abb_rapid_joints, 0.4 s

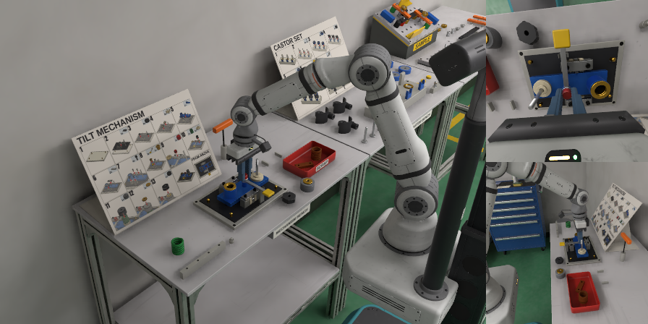R joints -21 20 104 0 55 26, 529 182 83, 1 0 -100, 8 100 0, 17. Torso joints 404. Camera -320 1263 1081, 51 -64 -57, -78 -62 0
MoveAbsJ [-21.3,20.4,104.2,-0.2,54.9,26.0], vmax, fine, tool0;
g_MoveTo 16.6;
Set_torso [403.8];

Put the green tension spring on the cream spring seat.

MoveAbsJ [-21.3,20.5,104.3,-0.2,54.8,26.0], vmax, fine, tool0;
g_MoveTo 30.6;
